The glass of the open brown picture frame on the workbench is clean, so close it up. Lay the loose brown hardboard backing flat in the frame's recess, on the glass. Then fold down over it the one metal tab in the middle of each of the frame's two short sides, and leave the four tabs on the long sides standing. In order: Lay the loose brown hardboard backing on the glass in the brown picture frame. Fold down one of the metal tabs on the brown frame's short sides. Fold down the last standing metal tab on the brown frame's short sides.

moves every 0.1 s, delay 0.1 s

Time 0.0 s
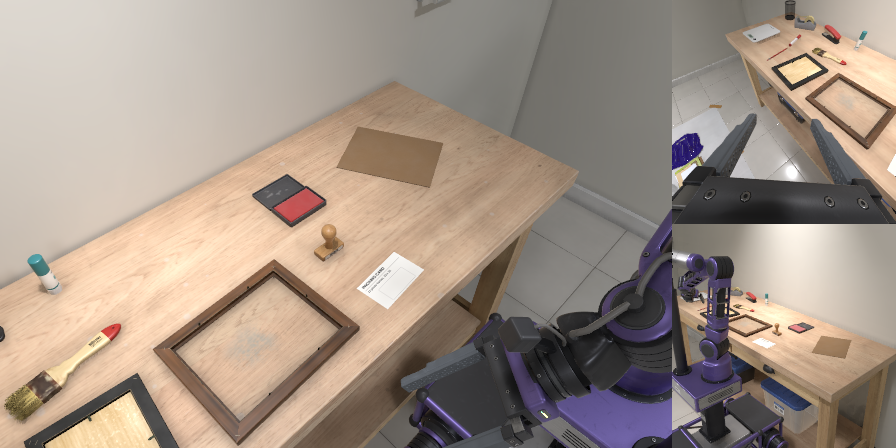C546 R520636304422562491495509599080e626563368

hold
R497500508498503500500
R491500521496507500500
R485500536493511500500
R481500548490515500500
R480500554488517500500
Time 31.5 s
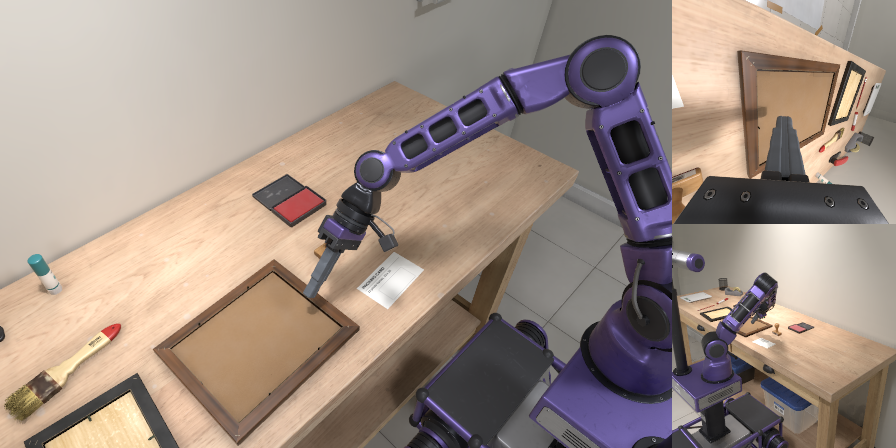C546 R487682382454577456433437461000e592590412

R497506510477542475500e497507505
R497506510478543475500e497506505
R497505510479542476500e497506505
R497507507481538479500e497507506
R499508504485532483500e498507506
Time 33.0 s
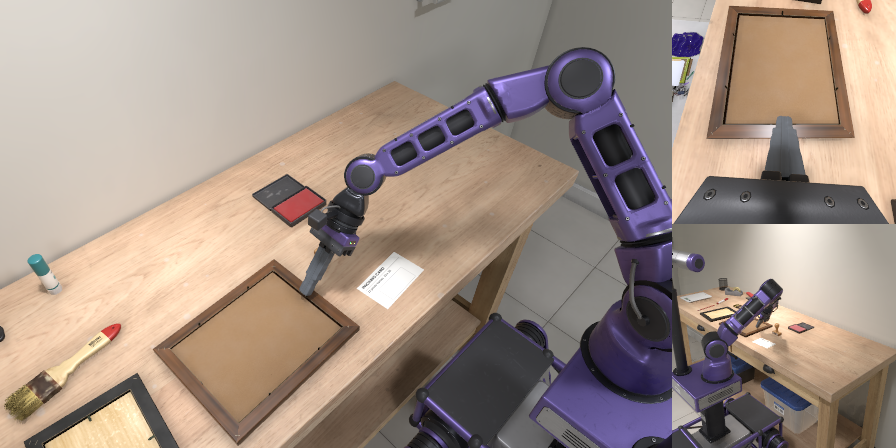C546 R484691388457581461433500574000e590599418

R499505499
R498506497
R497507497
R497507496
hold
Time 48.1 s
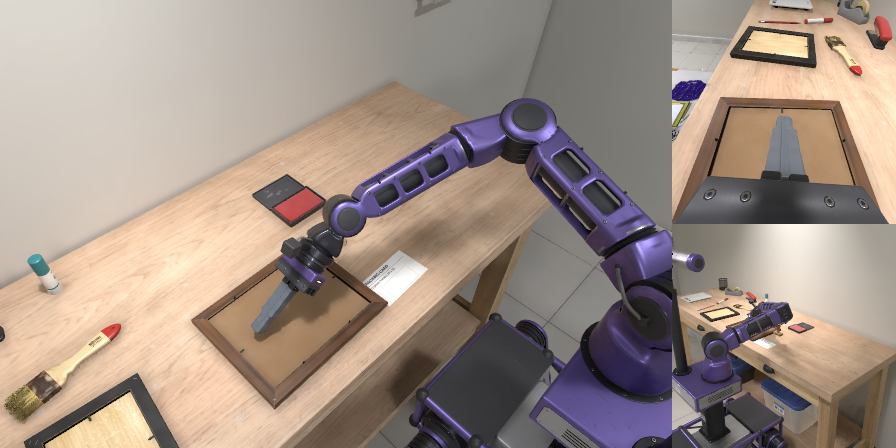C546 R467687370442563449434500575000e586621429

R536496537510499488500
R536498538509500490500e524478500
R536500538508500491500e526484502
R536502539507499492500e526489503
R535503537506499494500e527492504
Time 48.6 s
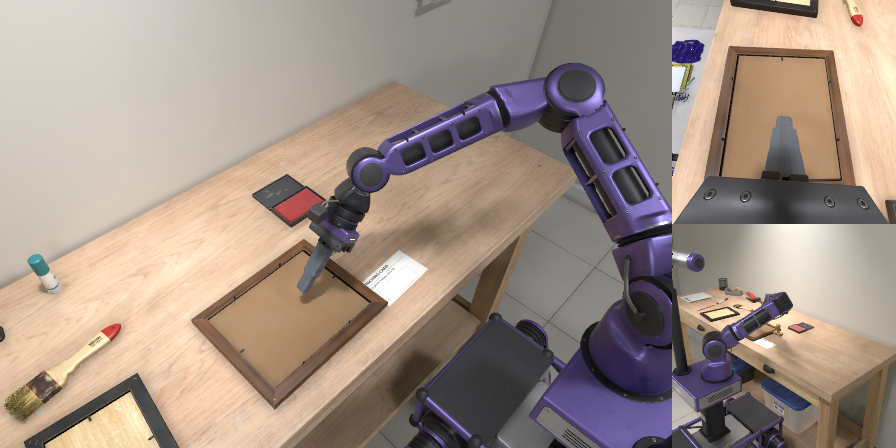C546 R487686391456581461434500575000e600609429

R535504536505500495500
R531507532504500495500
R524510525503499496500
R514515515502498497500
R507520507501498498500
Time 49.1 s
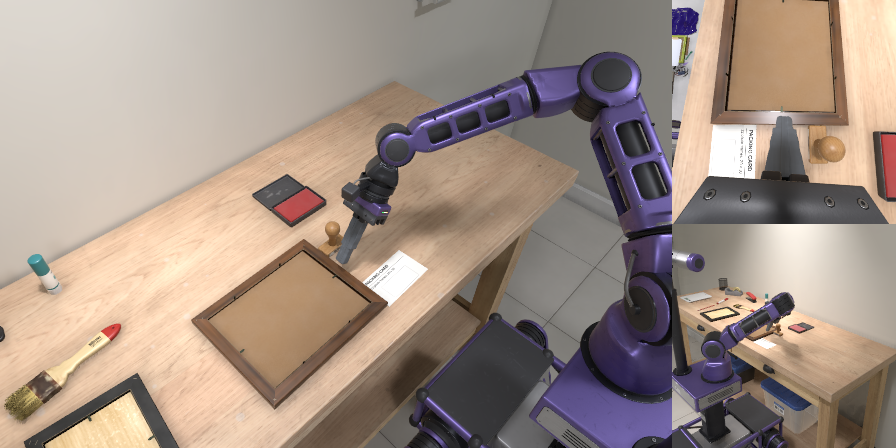C546 R504689408464587468433500574000e610608431

R502517503
R501511501500499500500
R501506500
hold
hold
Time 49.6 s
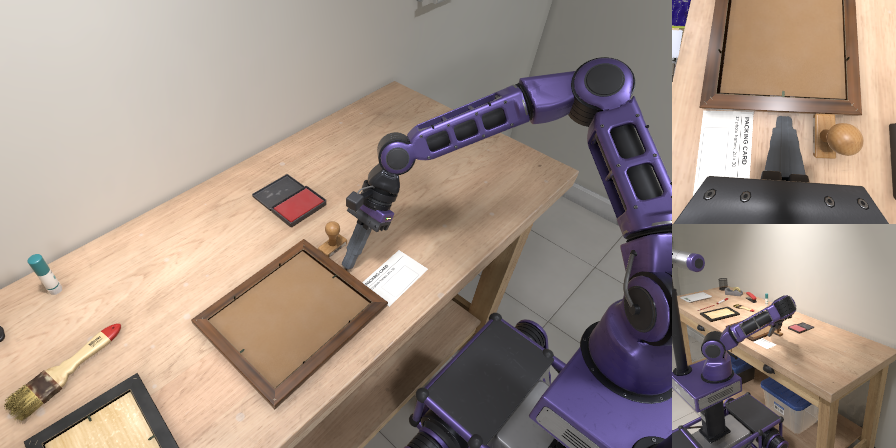C546 R505696409466588467431500573000e609610433

hold
R497499499501499499500
R495498497501498499500
R495499495501498500500
R494499494
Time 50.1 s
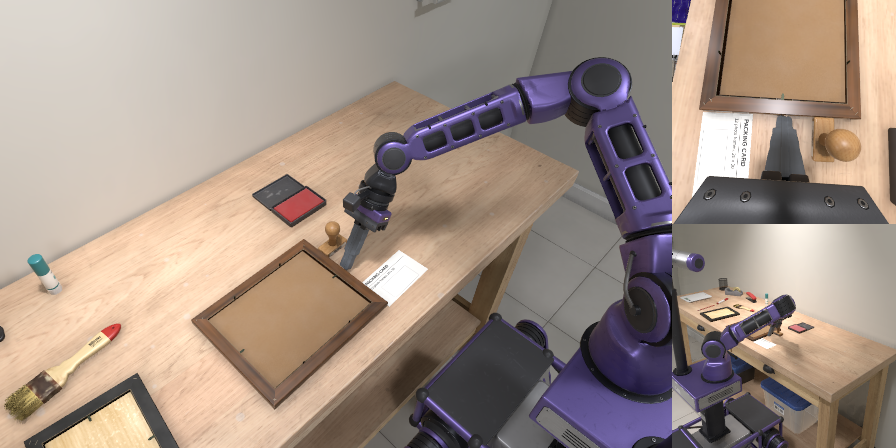C546 R504696408467589467430500571000e607610432

R491500491
R488500488
R485500485500499500500e484504498
R483500483
R483501482
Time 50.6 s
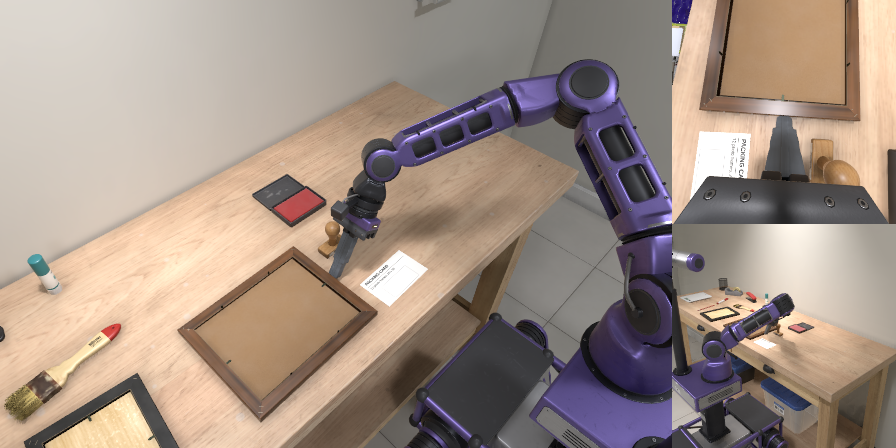C546 R497696401467589467429500570000e600611430

R484500483500499500500
R486500487
R489500489
R493500493
R496499496500500500514
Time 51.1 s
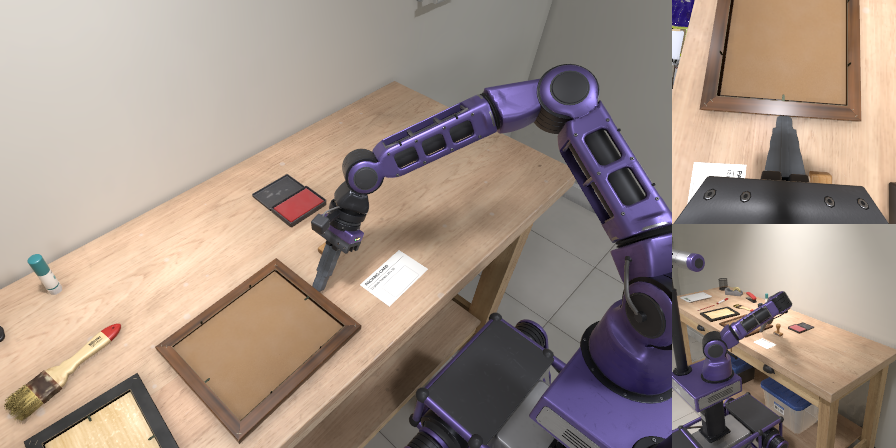C546 R490695394468589467428500570000e592611428

R499494499500500500509
R502488501500500500527
R506479502500502500500
R510472501500504500540
R517466498501509499500
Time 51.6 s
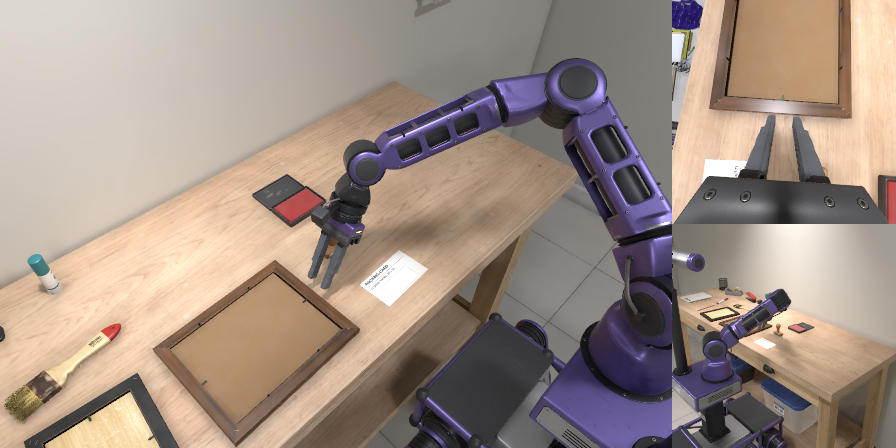C546 R492686394467589468431500572039e596605426

R523465496502514497531
R526464494502516497500e530459474
R526465494502516497516
R522472495501513498500
R514482496501508498500
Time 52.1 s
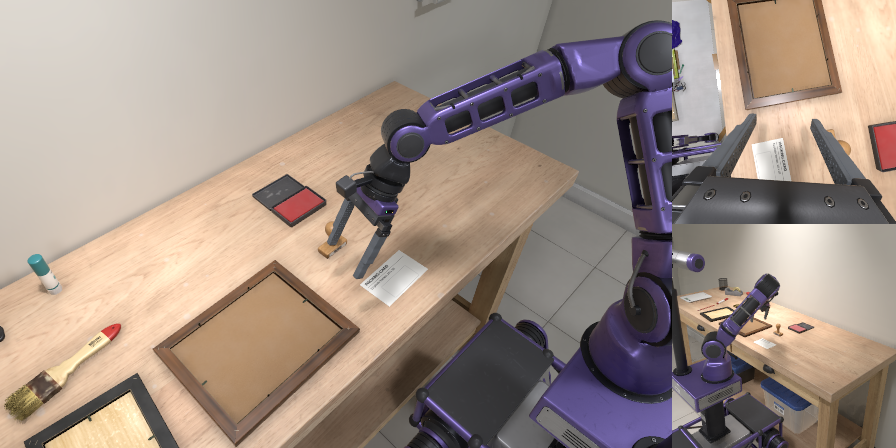C546 R505668391463591481453499588080e612584411

R507491499500504499500
hold
hold
hold
hold
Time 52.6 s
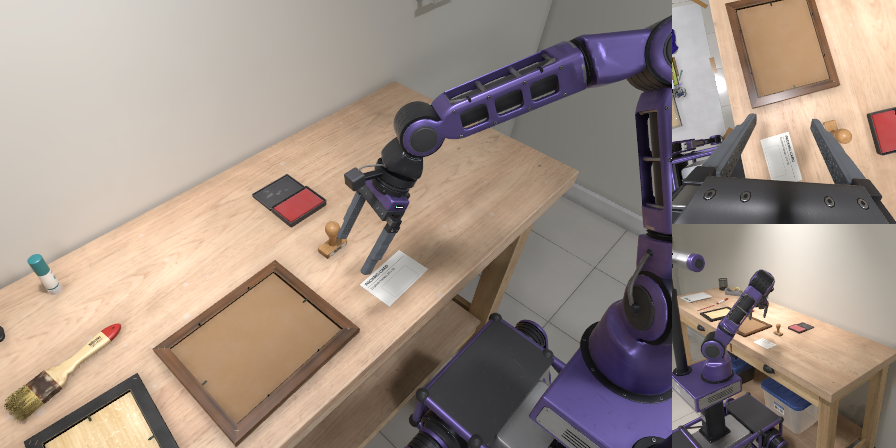C546 R507666391463591482456500590080e614581409

hold
hold
hold
hold
hold
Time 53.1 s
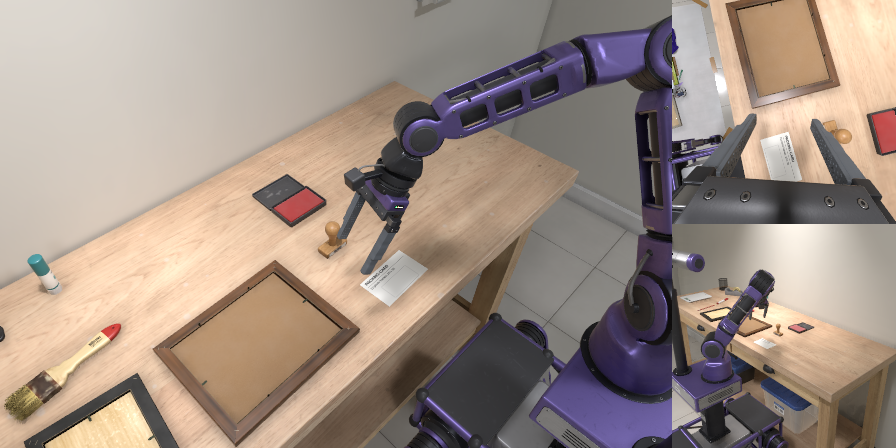C546 R507666391463591482456500590080e614581409

hold
hold
hold
hold
hold
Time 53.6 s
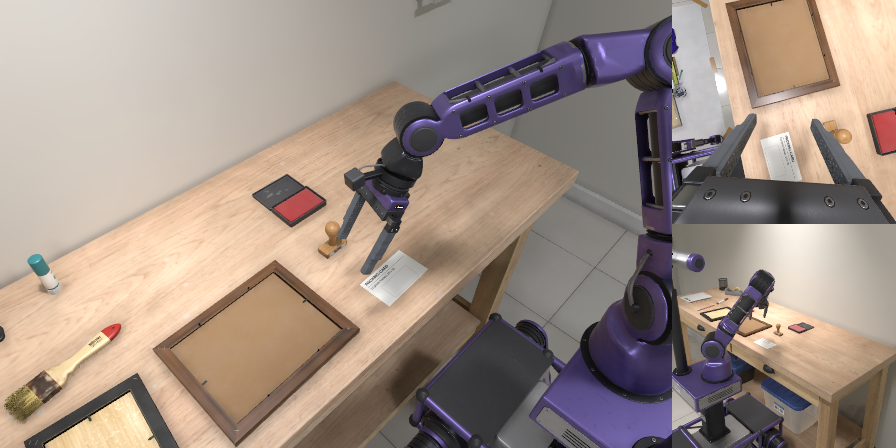C546 R507666391463591482456500590080e614581409

done
